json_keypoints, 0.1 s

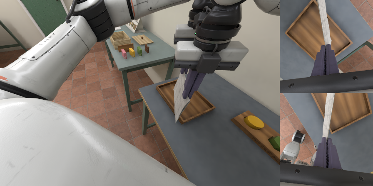R 397 -6 194, 2 -9 -100, 28 -96 9, 2. L 530 33 195, 3 -8 -100, -28 96 -9, 2. Base. Camera 138 37 446, 56 31 -76, 48 -88 0
{"right": {"points": [394.7, 4.6, 313.6, 394.2, 4.4, 193.1, 400.4, -16.9, 195.1]}, "left": {"points": [527.3, 42.9, 314.4, 527.2, 43.4, 193.9, 533.3, 22.2, 195.8]}, "base": [0.0, 0.0, 0.000]}

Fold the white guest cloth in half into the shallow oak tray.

{"right": {"points": [411.7, -3.6, 313.2, 413.2, -7.5, 192.9, 420.3, -26.1, 195.3]}, "left": {"points": [542.0, 47.4, 313.9, 543.6, 42.7, 193.6, 550.6, 24.1, 196.0]}}
